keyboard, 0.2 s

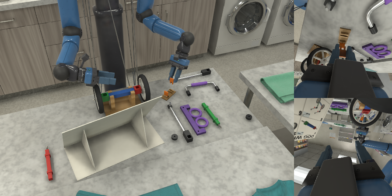R -156 826 1021, 97 24 10, -18 33 93, 72. L 143 974 1200, -29 88 -37, 79 0 -61, 23. Base. Camera 1062, 0 68 73, 100 0 0

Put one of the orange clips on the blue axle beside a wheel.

L> a1 s1 x13
